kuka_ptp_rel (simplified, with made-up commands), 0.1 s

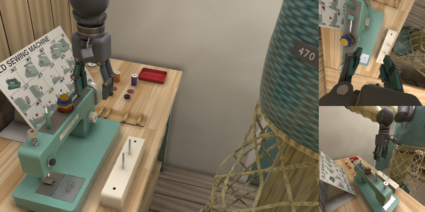R joints 125 76 36 137 81 71 8, 473 -356 294, 0 1 -100, -77 64 0, 61. Torso joints 844. Base. Camera 634 266 694, -41 -70 -58, -89 45 9

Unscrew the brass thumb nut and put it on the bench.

PTP_REL {A1 0.68, A2 0.78, A3 0.01, A4 -1.67, A5 0.77, A6 0.55, A7 -2.49}
GRIP(57.3)
